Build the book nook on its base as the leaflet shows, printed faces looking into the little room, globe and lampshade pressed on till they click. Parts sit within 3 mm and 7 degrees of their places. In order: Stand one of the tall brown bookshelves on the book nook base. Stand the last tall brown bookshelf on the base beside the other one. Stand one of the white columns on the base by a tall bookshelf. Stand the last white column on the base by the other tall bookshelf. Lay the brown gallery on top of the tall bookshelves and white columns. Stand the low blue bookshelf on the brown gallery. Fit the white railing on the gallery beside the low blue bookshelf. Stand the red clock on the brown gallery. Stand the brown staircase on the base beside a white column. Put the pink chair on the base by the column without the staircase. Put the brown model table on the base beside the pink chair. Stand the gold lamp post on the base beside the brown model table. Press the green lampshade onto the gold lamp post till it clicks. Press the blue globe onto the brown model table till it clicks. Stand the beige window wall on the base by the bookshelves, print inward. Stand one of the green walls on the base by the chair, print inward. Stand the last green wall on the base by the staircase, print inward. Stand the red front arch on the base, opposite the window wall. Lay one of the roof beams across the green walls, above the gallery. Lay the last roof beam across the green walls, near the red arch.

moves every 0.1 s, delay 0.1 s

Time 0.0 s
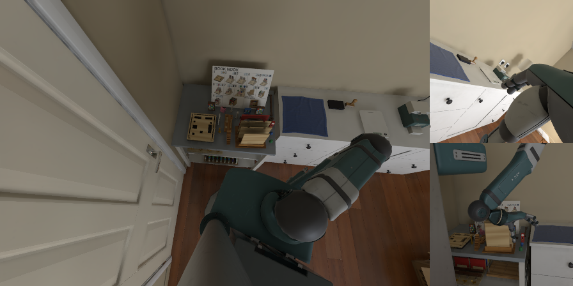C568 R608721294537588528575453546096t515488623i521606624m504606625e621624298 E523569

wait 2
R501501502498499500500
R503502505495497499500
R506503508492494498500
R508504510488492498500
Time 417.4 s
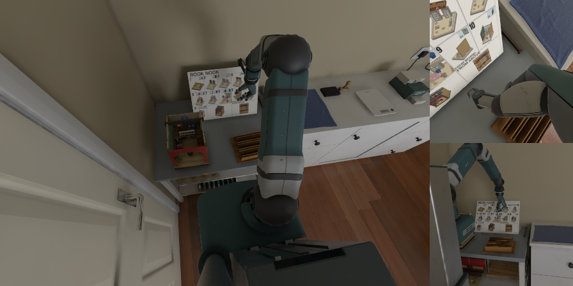C560 R533668416441580489578560516000t561541615i520547621m505540564e540559340 E490561

R523504515500531500500
R523505515500531500500
R524505515500530500500
R524505516500530500500
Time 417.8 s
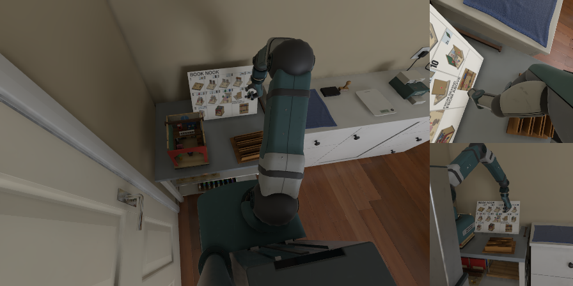C560 R544670423442580517577560478000t561541615i520547621m505540564e544563343 E490561

R524504518500531500500
R523504518500531500500
R524505519500531500500
R525505519500531500500
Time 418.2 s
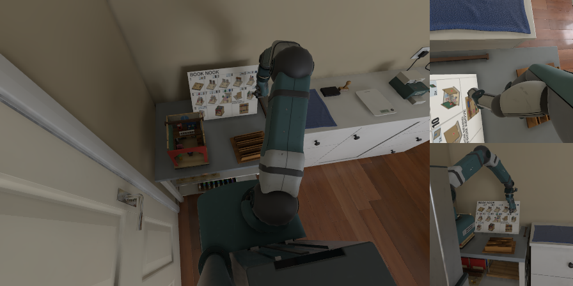C560 R555672432456580541558560445000t561541615i520547621m505540564e548569347 E490561

R525505520500531500500
R526505521501531500500
R526507521501530500500
R525508520500529500500
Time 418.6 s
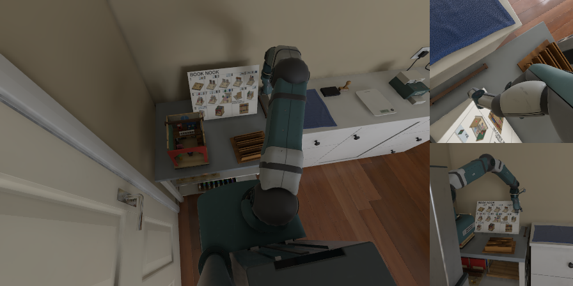C560 R567674441480580556527560425000t561541615i520547621m505540564e552580352 E490561

R520511516500523500500
R515513512501517500500
R508509507501509500500
hold
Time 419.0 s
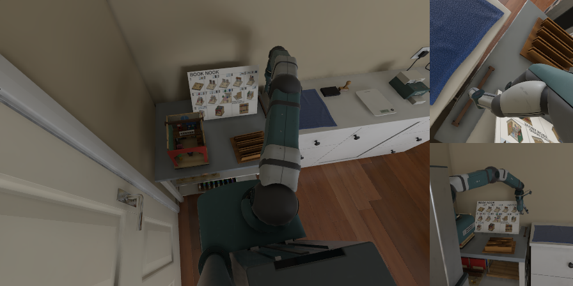C560 R577679449501580560499560420000t561541615i520547621m505540564e555597356 E490561

hold
hold
R500500500500500500500
hold
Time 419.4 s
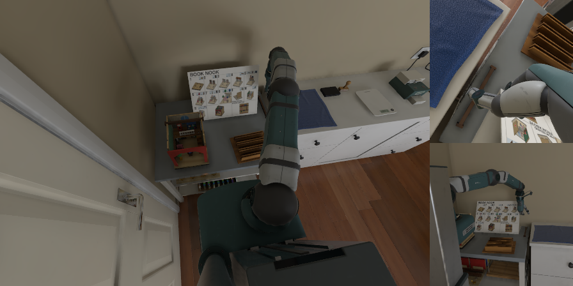C560 R577680449502580560497560420000t561541615i520547621m505540564e555599357 E490561

R500503500e500503500
R500510500e499510500
R500517500e500516500
R500522500e500520500
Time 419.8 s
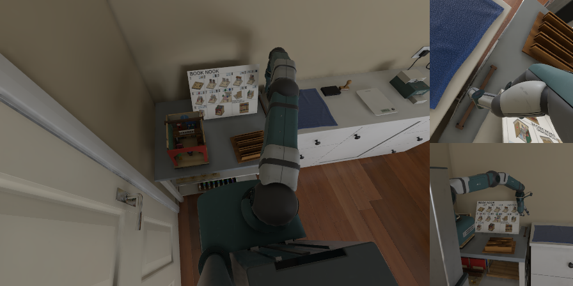C560 R577680449502580560497560420000t561541615i520547621m505540564e555599357 E490561

R500522500e500520500
R500519500e500518500
R500516500e500516500
R500517500e500517500
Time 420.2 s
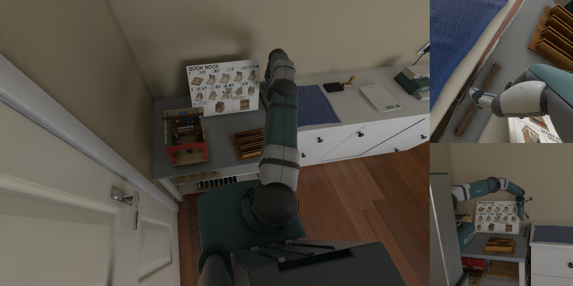C560 R577682449502580560497560420000t561541615i520547621m505540564e555600357 E490561

R500517500e500517500
R500515500e500516500
R500518500e500518500
R500518500e500518500
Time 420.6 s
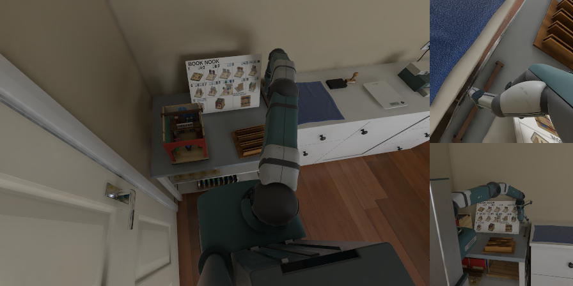C560 R577681449502580560497560420000t561541615i520547621m505540564e555599357 E490561

R500517500e500517500
R500518500e500518500
R500517500e500518500
R500516500e500517500
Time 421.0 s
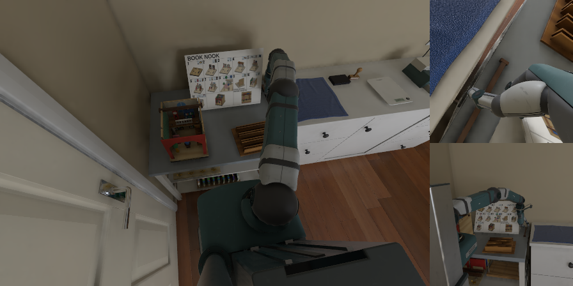C560 R577682449502580560497560420000t561541615i520547621m505540564e555599357 E490561

R500513500e500515499
R500507500e500509499
hold
hold
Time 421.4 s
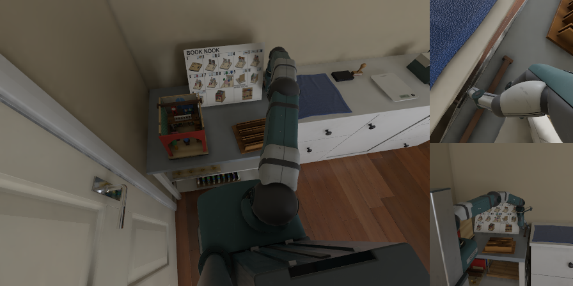C560 R577679449502580560497560420000t561541615i520547621m505540564e555599357 E490561

hold
hold
R499509500
R498516500
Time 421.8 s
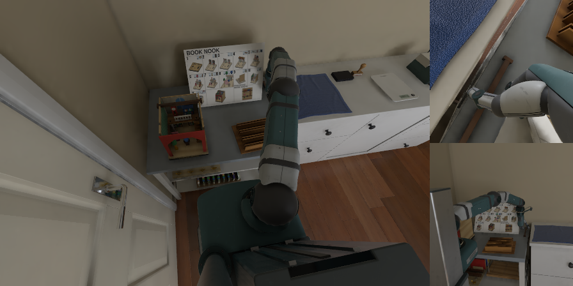C560 R577680449502580560497560420000t561541615i520547621m505540564e555599357 E490561

R499517500
R500513500
R500510500
R500507500
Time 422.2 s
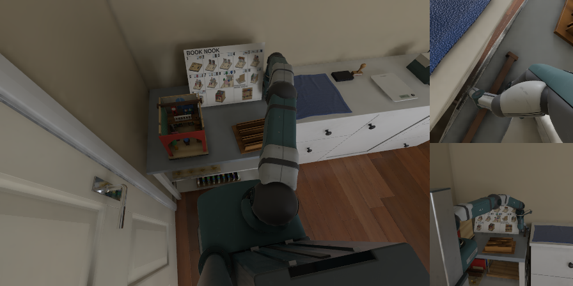C560 R577687449502580560497560420000t561541615i520547621m505540564e555603357 E490561

R500504500
hold
R500501500
hold
Rt489506502
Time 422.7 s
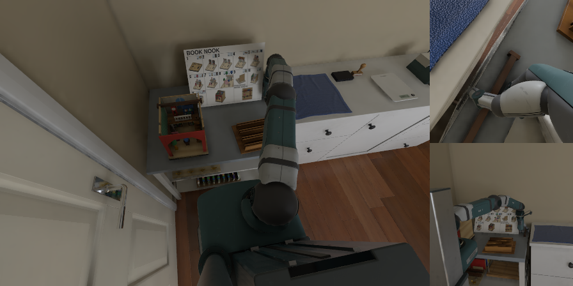C560 R577688449502580560497560420000t561541615i520546621m505540564e555605357 E490561

hold
Rt489506502
Rt489504502
Rt489502502
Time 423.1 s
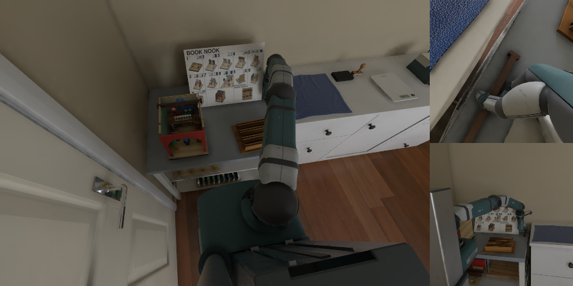C560 R577688449502580560497560420000t550547618i520546621m505540564e555605357 E490561

Rt490501502
Rt489500502
Rt490502501
Rt490504499
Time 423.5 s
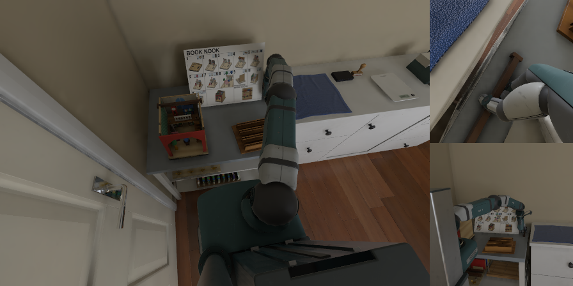C560 R577688449502580560497560420000t543547620i520547621m505540564e555605357 E490561

Rt491508497
Rt492510496
Rt492509497
hold
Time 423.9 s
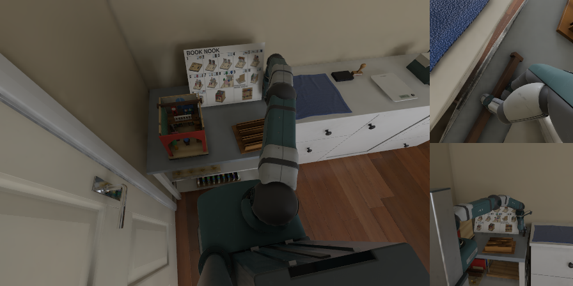C560 R577688449502580560497560420000t542548618i520548622m505540564e555605357 E490561

R500502499
R500498499
R500493499
R500488500
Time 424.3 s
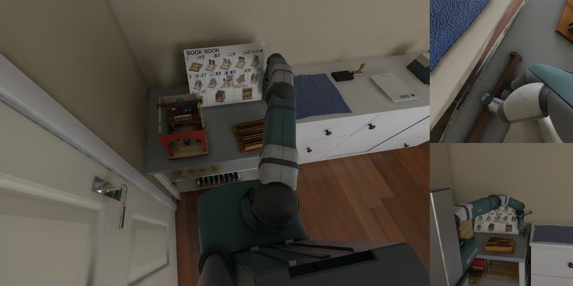C560 R577687449502580560497560420000t542549618i520550622m505540564e555604357 E490561

R500487500
R500491500
R500497500
hold
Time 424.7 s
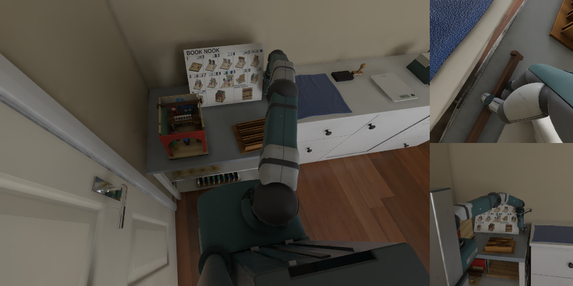C560 R577683449502580560497560420000t541550618i520551623m505540564e555601357 E490561

hold
R500489500
R500477500
R500464499
R499456499
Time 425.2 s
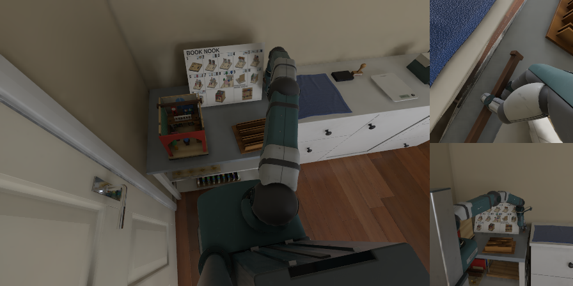C560 R577678449502580560497560420000t541550618i520551623m505540564e555598356 E490561

R499450499
R499449498500499500500
R499448497
R499448496
